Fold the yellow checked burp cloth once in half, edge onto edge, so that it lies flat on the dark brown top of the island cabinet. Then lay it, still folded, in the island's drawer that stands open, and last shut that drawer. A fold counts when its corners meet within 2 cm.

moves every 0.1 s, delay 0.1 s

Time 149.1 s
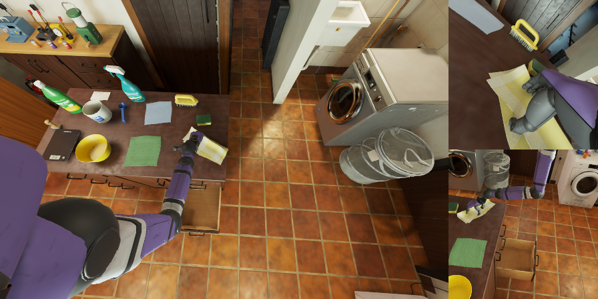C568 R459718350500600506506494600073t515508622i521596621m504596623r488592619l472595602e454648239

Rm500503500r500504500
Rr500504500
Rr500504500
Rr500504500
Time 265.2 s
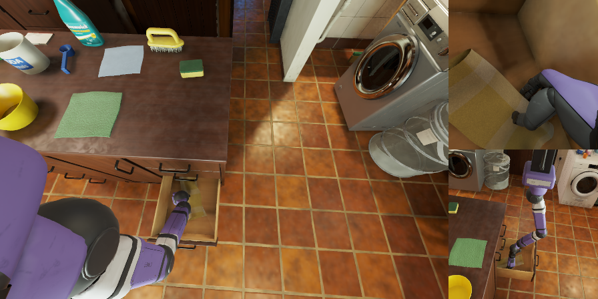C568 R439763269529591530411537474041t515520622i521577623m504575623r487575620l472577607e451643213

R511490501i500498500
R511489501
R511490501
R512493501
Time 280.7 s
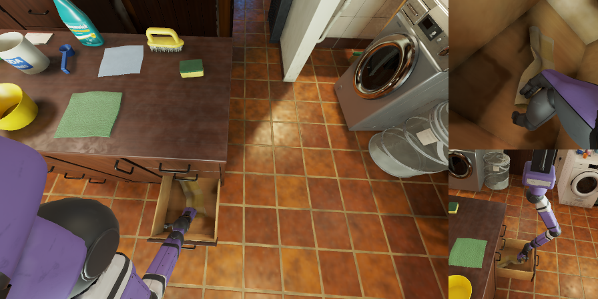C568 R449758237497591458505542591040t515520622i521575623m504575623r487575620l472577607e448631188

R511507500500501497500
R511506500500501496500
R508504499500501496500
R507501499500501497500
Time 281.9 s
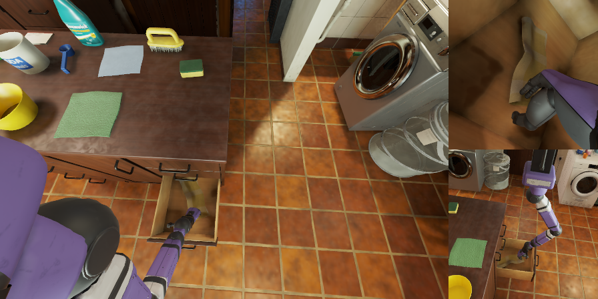C568 R456755237503590457511542590040t515520622i521575623m504575623r487575620l472577607e448629186

R503487501503506499500
R507483502503508499500
R507480503504510499500
R506480502504509499500
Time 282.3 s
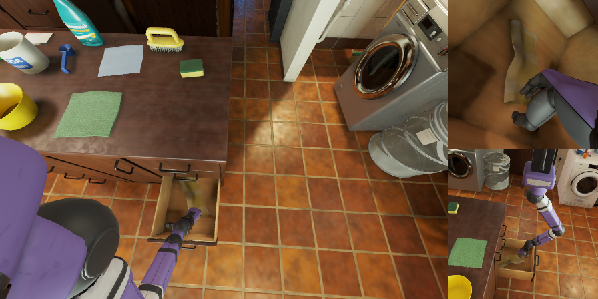C568 R457750238500592461520538590040t515520622i521575623m504575623r487575620l472577607e448626183

R505483501503507499500
R504488501502505499500
R502494502
hold
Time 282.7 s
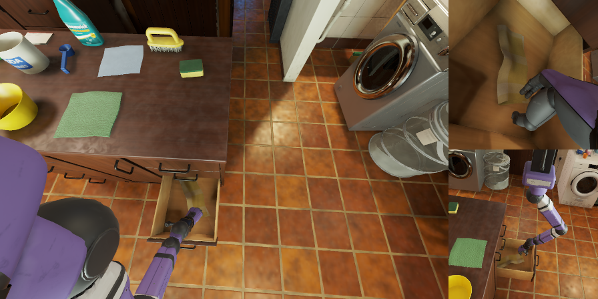C568 R459743239497594465529534589040t515520622i521575623m504575623r487575620l472577607e447622178

R501500500500500500500
hold
hold
R496502503499499501500
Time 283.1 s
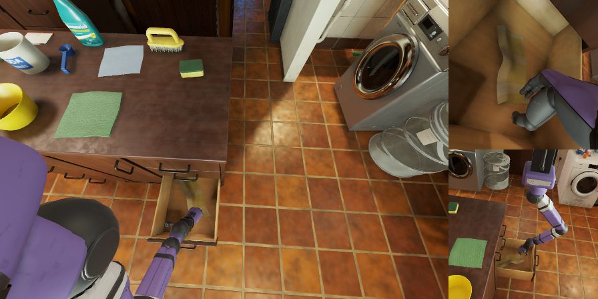C568 R459743239497594465529534589040t515520622i521575623m504575623r487575620l472577607e447622178

R492504506499498503500
R486507510497495505500
R483512511495493507500
R479518514494495508500
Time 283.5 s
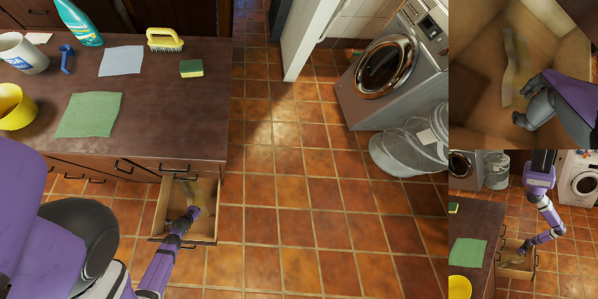C568 R454746242494592461521540589040t515520622i521575623m504575623r487575620l472577607e448626182

R480521515494497508500
R483519510495500506500e489516524
R491515504496501504500e486511519
R496512499e493506512
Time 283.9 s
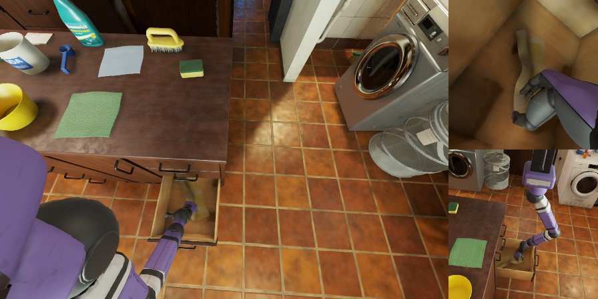C568 R448753246487588454516547587040t515520622i521575623m504575623r487575620l472577607e445632190

R501511498501500499500e504503505
R507509497504498497500e512501499
R509506494504498496500
R510504493504498496500
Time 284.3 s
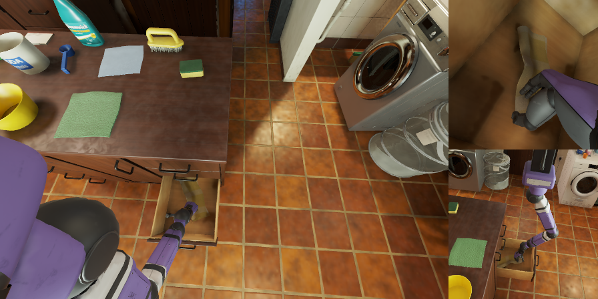C568 R448758245489589456515545588040t515520622i521575623m504575623r487575620l472577607e445634193

R511504494503499495500
R513505495502499495500
R509504495502500496500
R512503495502500495500
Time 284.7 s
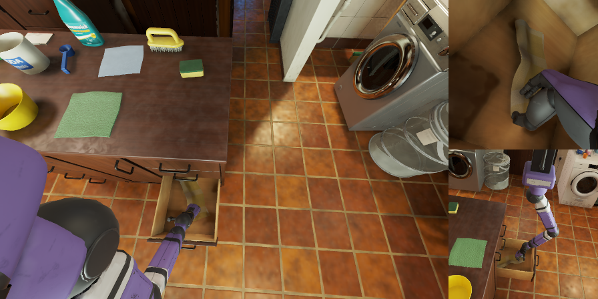C568 R453760242495591459517541590040t515520622i521575623m504575623r487575620l472577607e448633191

R513501494502500495500
R509500495501501496500
R512500494501501496500
R513500494501501495500
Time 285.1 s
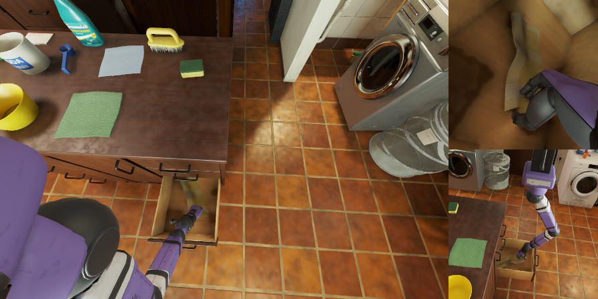C568 R459760240501592462521537590040t515520622i521575623m504575623r487575620l472577607e450632190

R510499495502501495500
R506495496
R506491497501500498500
R504486499500500499500
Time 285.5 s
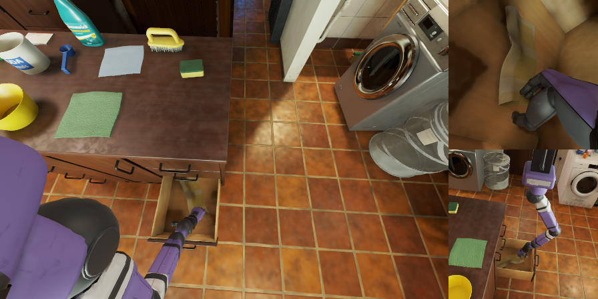C568 R462759238505593463523535591040t515520622i521575623m504575623r487575620l472577607e449631189

R500481499
R502470500500501499500
R504460500501502499500
R505451502502504499500
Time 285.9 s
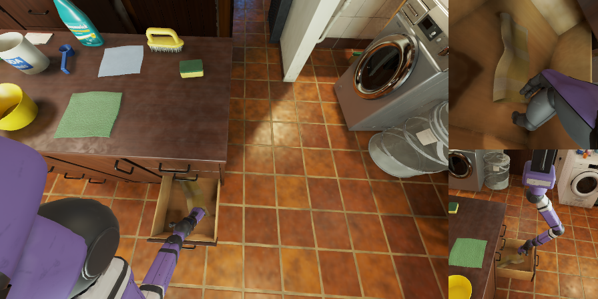C568 R463748238506593464525534591040t515520622i521575623m504575623r487575620l472577607e449627183

R510448504503505498500
R513450505503507497500
R512455505503508497500
R510466504503507498500
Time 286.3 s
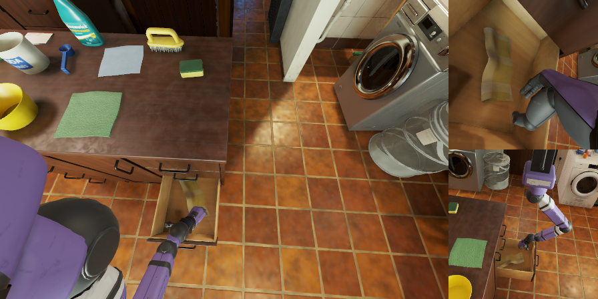C568 R467727240506594467533529590040t515520622i521575623m504575623r487575620l472577607e448616172

R508478503503504498500
R506489502502502499500
hold
hold
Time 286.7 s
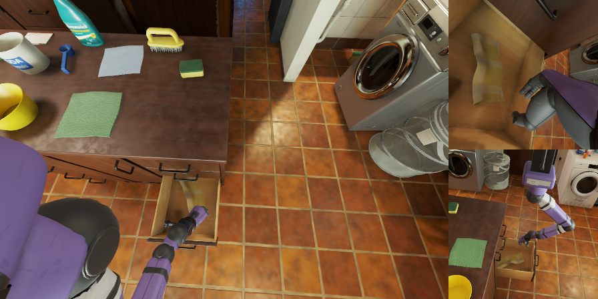C568 R470719241506595470539526589040t515520622i521575623m504575623r487575620l472577607e449611168

hold
R494502502500499501500
R488505505501497503500
R478508508502495506500
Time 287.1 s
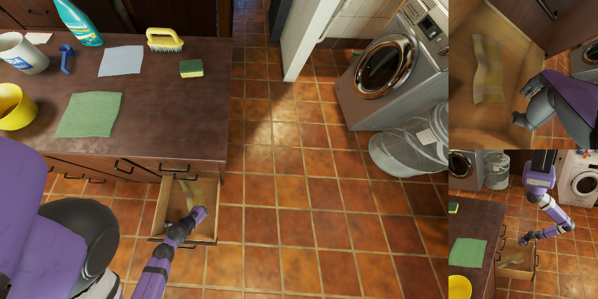C568 R468720242505595470538526589040t515520622i521575623m504575623r487575620l472577607e447611168

R473512510502492508500
R465517510502489511500
R460521509502487512500
R460525506502487512500
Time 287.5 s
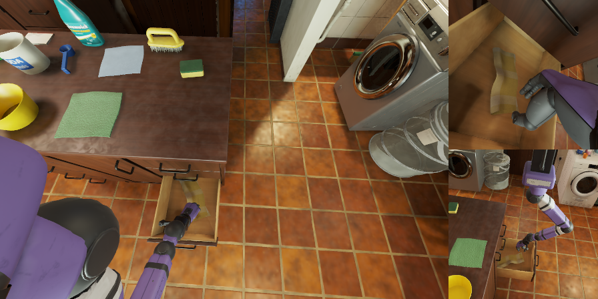C568 R456726246497596473522527594040t515520622i521575623m504575623r487575620l472577607e446614170

R458529505502488512500
R462534504503489512500
R467538504503491511500
R476539502502493509500
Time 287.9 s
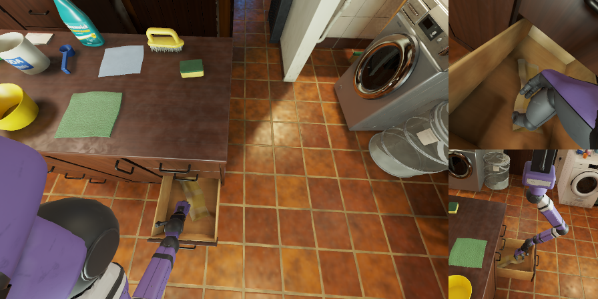C568 R439739248486596475501526597040t515520622i521575623m504575623r487575620l472577607e447621177

R483537502502494506500
R491529500501496503500
R496521500501498501500
R498517500
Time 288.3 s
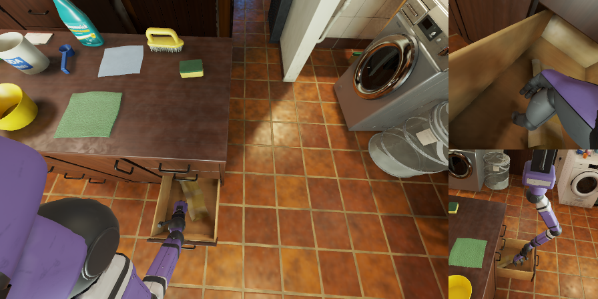C568 R433753248481595475492524597040t515520622i521575623m504575623r487575620l472577607e449630187

R501517500
R502516500
R503513499499501499500
R507506499499503498500
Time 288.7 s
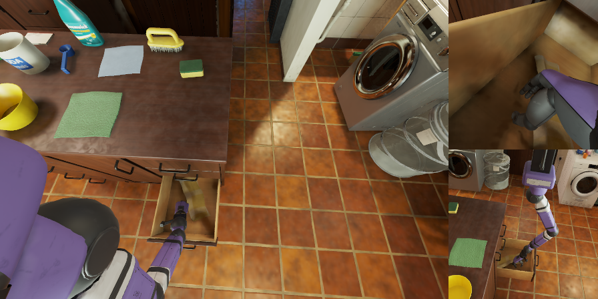C568 R433760248481595476492523597040t515520622i521575623m504575623r487575620l472577607e450634192

R510500500499504498500
R512497499499505497500
R512497499499505497500
R510496499499505497500
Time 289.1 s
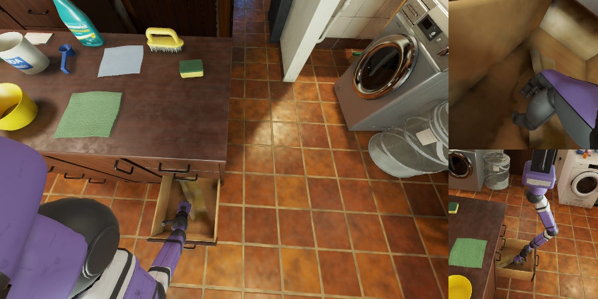C568 R437760248483595475499525597040t515520622i521575623m504575623r487575620l472577607e450634192

R512496500499504496500
R513496500499504496500
R511496499498504496500
R514495497498505496500
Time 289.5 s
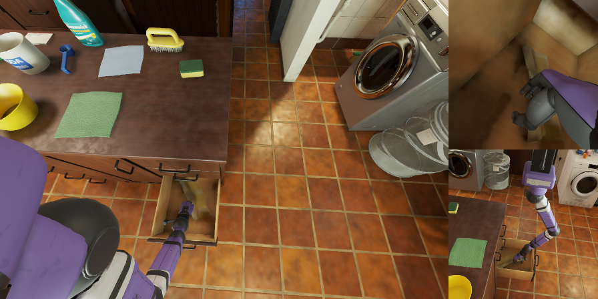C568 R442758248486596475506526596040t515520622i521575623m504575623r487575620l472577607e450632190

R513495496498505496500
R513498495497504496500
R513501495497504496500
R513505495497504496500
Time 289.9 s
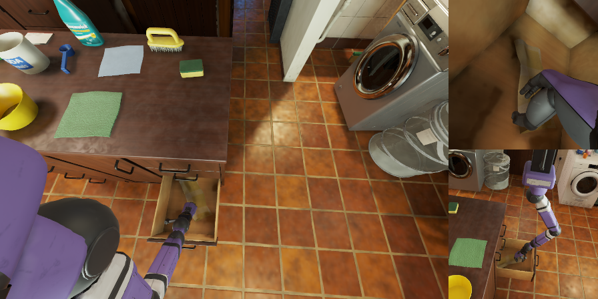C568 R448757246490595472514529595040t515520622i521575623m504575623r487575620l472577607e449631188

R513509494497504496500
R512511495497504496500
R512510497498504496500
R512506497499504496500
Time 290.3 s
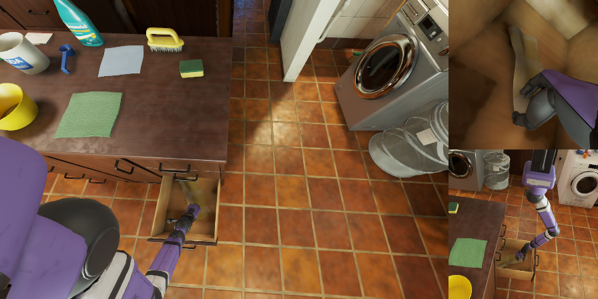C568 R453760244493595469522532592040t515520622i521575623m504575623r487575620l472577607e449632190

R512502498499503496500
R511500499500503497500
R511499501500504497500
R508495500
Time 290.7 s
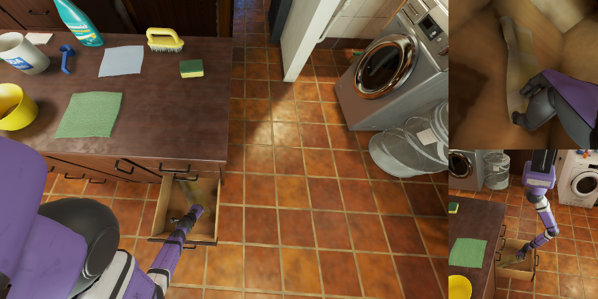C568 R458761243496595468528531591040t515520622i521575623m504575623r487575620l472577607e450633191

R503490500500501499500
R502486500500500499500
R502483499500501499500
R503483500501501499500
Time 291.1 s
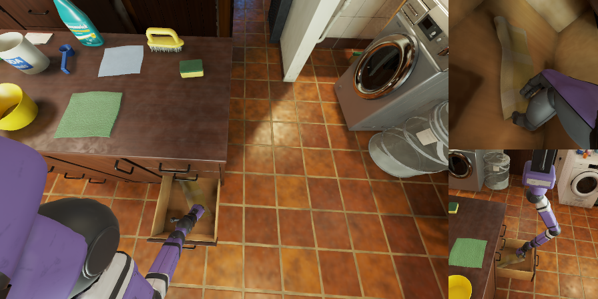C568 R460757243497595468530531590040t515520622i521575623m504575623r487575620l472577607e450631189

R506482499500500498500
R510474498500501496500
R511463498500501496500
R512455496501502496500
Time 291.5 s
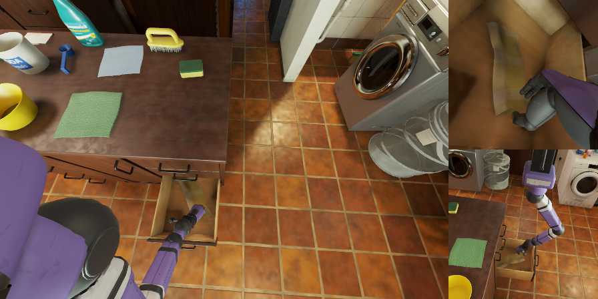C568 R463747243500595469533529590040t515520622i521575623m504575623r487575620l472577607e449627183

R516451496501502495500
R512452497500502496500
R508457498500502497500
R508468499500502497500
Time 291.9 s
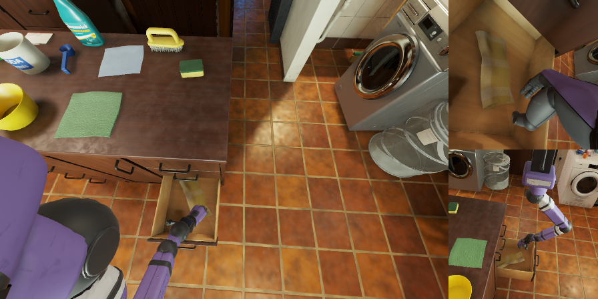C568 R468727242505595469537527589040t515520622i521575623m504575623r487575620l472577607e449616172

R506479499
R501490500
hold
R500500500
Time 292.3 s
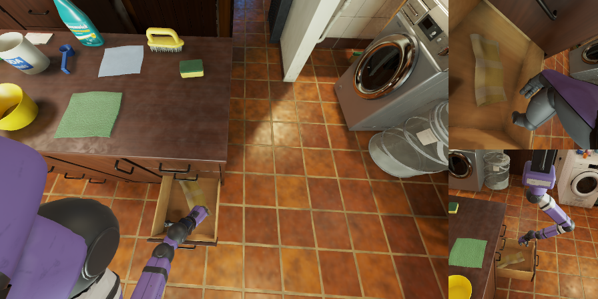C568 R470719241506595469539526588040t515520622i521575623m504575623r487575620l472577607e447611168

hold
R500500500t500505500i500496500m500495500r500495500l500495500
R496500501501498501500t500506500i500495500
R491500502502496501500i500495500m500495500r500495500l500495500
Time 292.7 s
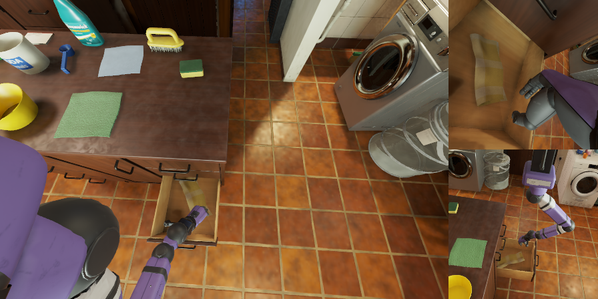C568 R469719241506595470538526589033t515523622i521572623m504572623r487572620l472573607e447611168

R486501502504493502500t500504499i500498500
R479502503506490504500t501512497i500494499m500496499
R476502502508487505500t500501500i500499500m500499500
R474502502510486505500t500497501
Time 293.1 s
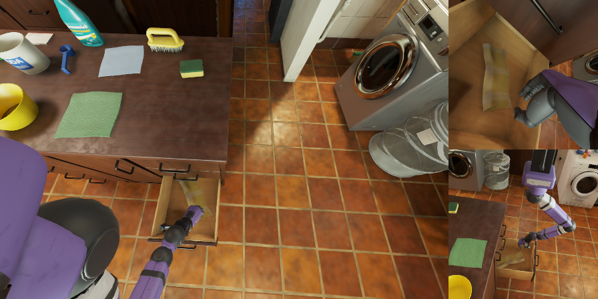C568 R462720243506597478524520595021t516532621i521567622m504568623r487569620l472571607e446609166

R472503502512487505500
R475502503515490505500
R483500504517493503500t500499500
R489498505518495502500
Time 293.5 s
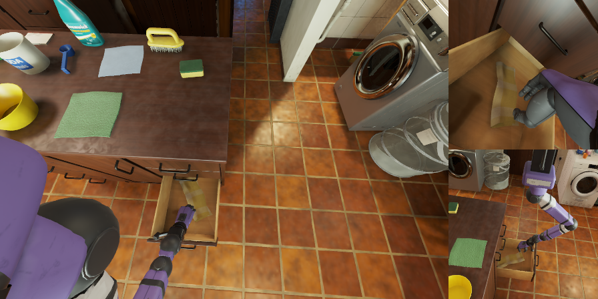C568 R452720245502600496509504600028t515526622i521569623m504569623r487569620l472571607e447606165

R494498504518498501500
R499498501519500500500
R500497495519500499500
R499496490519500499500
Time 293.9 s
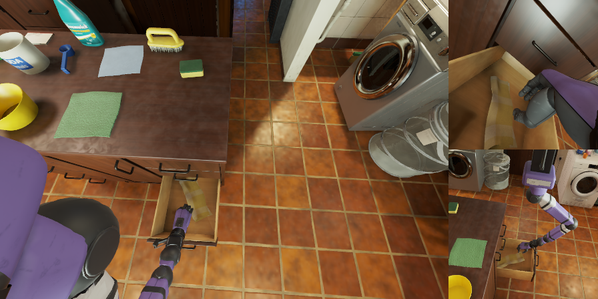C568 R450719246502597526506474596028t515526622i521569623m504569623r487569620l472571607e448606164

R499495483519500499500
R498494477519500499500
R498494465518500499500
R497495456516500499500
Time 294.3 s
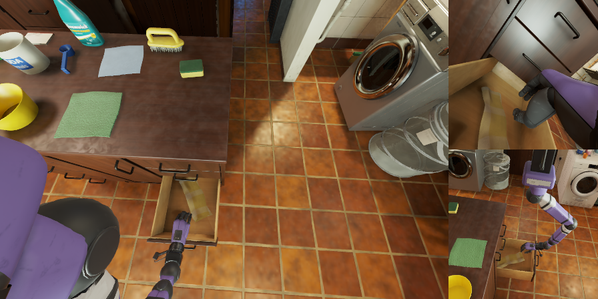C568 R450716239503588548505452588028t515526622i521569623m504569623r487569620l472571607e448607165

R496497449511500499500
R496500447506500500500
R496503446500500500500
R497507447496500500500
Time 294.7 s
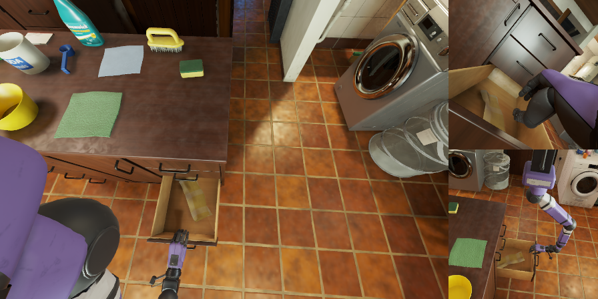C568 R448715218504580559505441580028t515526622i521569623m504569623r487569620l472571607e449608166

R496512449492500501500
R497518454489500501500
R498526468486500501500
R499531482485500501500
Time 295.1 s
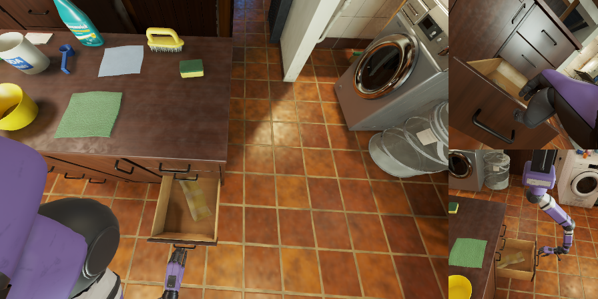C568 R447721198503587549505451587028t515526622i521569623m504569623r487569620l472571607e449610167

R500528495489500501500
R500520500493500500500
R500511501496500500500
R500504501
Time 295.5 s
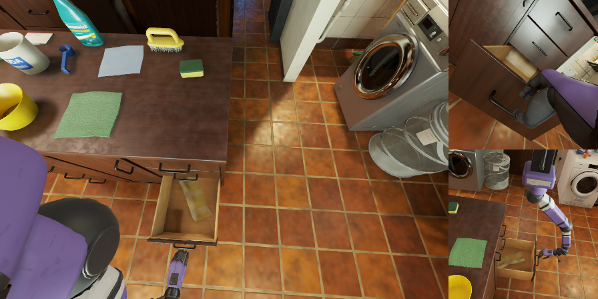C568 R447732195503593536506463593028t515526622i521569623m504569623r487569620l472571607e449615171

hold
hold
R501501505501500500500t500496500i500504500m500504500r500504500l501502500
R501502511502500500500t500488500i500512500m500513500r500511500l501509499
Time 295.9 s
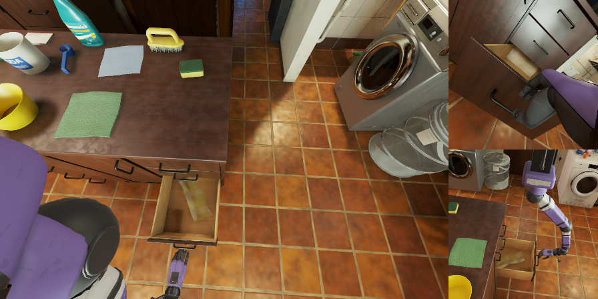C568 R447732195502593536506464593028t515526622i521569623m504569623r487569620l472571607e449615171

R502504518503500500500t500480500i500520500m500520500r501516500l500515497
R502504522503499500500m500517500r501515500l500512498
R502505528504499500500m500512500r500511500l500509498
R502505536506500500500i500506499m500508499
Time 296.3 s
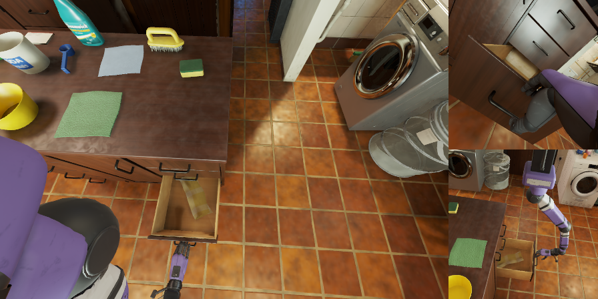C568 R448734204502591540505460591065t515506622i521587623m504587623r488588620l473586605e450618174

R502506540506500500500i500505499m500506499l499504499
R503506540505500499500i500505499
R503505541505500499500m500504500
R503504543505500500500
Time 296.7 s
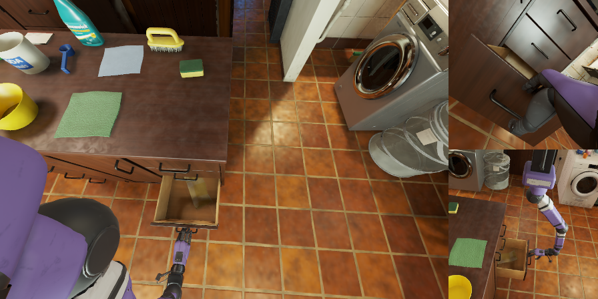C568 R449736220503588548505452588070t515505622i521590623m504592622r487590620l472590604e450623178

R503504545504500500500m500502501
R503504545504500500500m500501501
R502503544504500500500
R502502542503500500500m500500501
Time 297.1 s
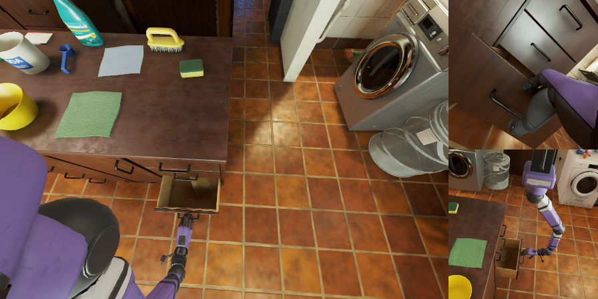C568 R450737236503585553505447585071t515505622i521591622m504592623r487590620l472590604e450626182

R503502540502500500500i501501500m500499500
R503502539502500500500
R503501539502500499500
R502501538i500501500
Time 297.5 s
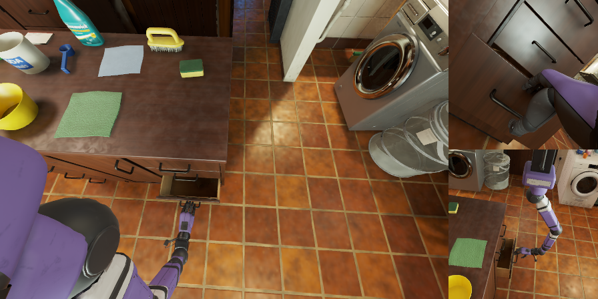C568 R451738253503583556505444583071t515505622i522591623m504591623r487590620l472590604e451630187

R502501536501500500500i500501500m500499500
R502501533
R502500529i500501500
R501500524
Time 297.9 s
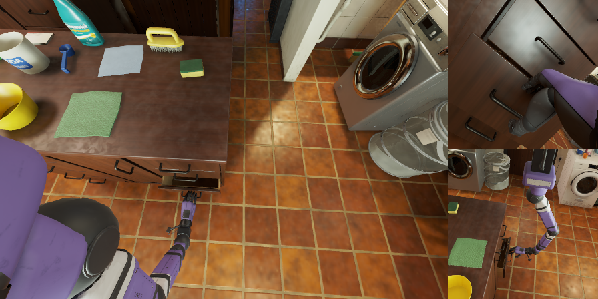C568 R451738267503582557504443582070t515505622i522590623m504590623r487590620l472590604e451633191

R501500521
R501501520
R502500518i499502500
R501500515
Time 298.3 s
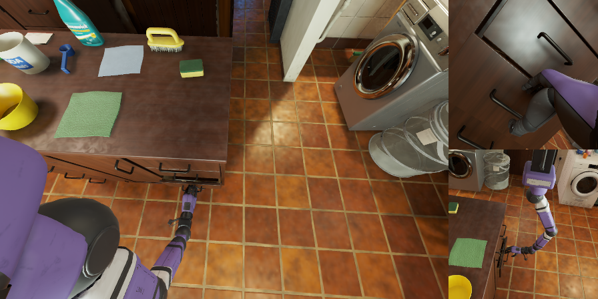C568 R452738277503582557504443582069t515505622i521589623m504590623r487590620l472590604e451635195

R501500508
hold
hold
R500500501
R500500503
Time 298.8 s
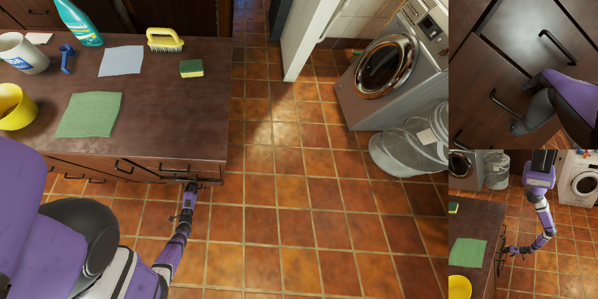C568 R452738278503582557504443582069t515505622i521590623m504590623r487590620l472590604e451636196

R500500506
R501500508i501503500
R501500508
R501500507
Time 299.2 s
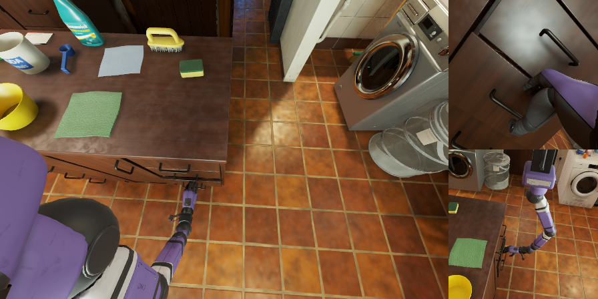C568 R452738281503582557504443582069t515505622i521589623m504590623r487590620l472590604e451636197

R500500507
R500500507
R500500507
R500500507
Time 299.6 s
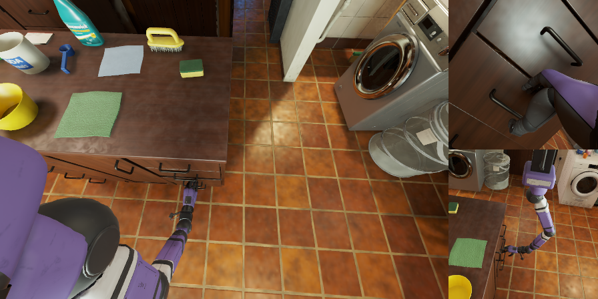C568 R452738283503582557505443582069t515505622i521589623m504590623r487590620l472590604e451637197

R500500507
R500500507
R500501507i500504499
R500501509
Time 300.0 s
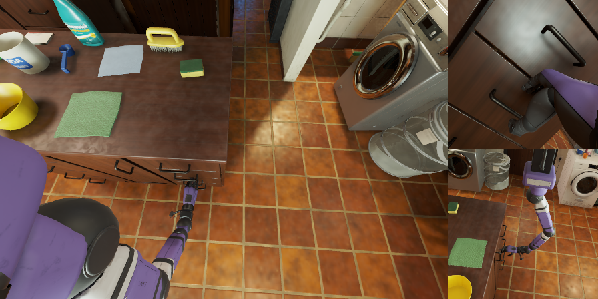C568 R452738285503582557505443582069t515505622i521589623m504590623r487590620l472590604e451637199

R501500511
R500500502
Ri500507499m500503500
Ri500508499
